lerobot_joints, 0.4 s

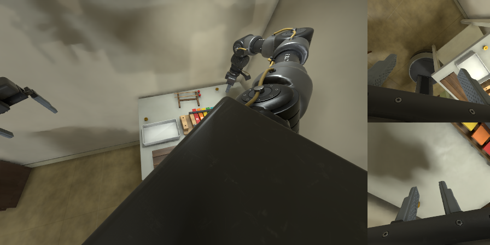R joints 55 87 -80 67 -66 8 59, 298 -755 96, 0 0 -100, -22 98 0, 37. L joints 117 6 -109 71 -84 30 153, 590 102 373, 0 0 -100, 0 -100 0, 110. Torso joints 787. Base. Head -49 57. Camera 96 -53 689, 36 -41 -84, -75 -66 0
{"right_j1.pos": 54.7, "right_j2.pos": 87.3, "right_j3.pos": -79.7, "right_j4.pos": 67.2, "right_j5.pos": -66.2, "right_j6.pos": 8.1, "right_j7.pos": 58.7, "right_grip.pos": 34, "left_j1.pos": 116.8, "left_j2.pos": 6.0, "left_j3.pos": -109.1, "left_j4.pos": 71.4, "left_j5.pos": -83.8, "left_j6.pos": 30.2, "left_j7.pos": 152.5, "left_grip.pos": 100, "t1.pos": 787.3, "forward.pos": 0.0, "left.pos": 0.0, "turn_left.pos": 0.0, "pan.pos": -48.7, "tilt.pos": 57.3}

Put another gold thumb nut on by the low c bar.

{"right_j1.pos": 56.8, "right_j2.pos": 79.2, "right_j3.pos": -77.7, "right_j4.pos": 52.7, "right_j5.pos": -70.4, "right_j6.pos": 7.3, "right_j7.pos": 69.3, "right_grip.pos": 34, "left_j1.pos": 116.8, "left_j2.pos": 6.0, "left_j3.pos": -109.2, "left_j4.pos": 71.4, "left_j5.pos": -83.8, "left_j6.pos": 30.3, "left_j7.pos": 152.5, "left_grip.pos": 100, "t1.pos": 787.3, "forward.pos": -0.1, "left.pos": 0.1, "turn_left.pos": 0.0, "pan.pos": -48.6, "tilt.pos": 57.3}
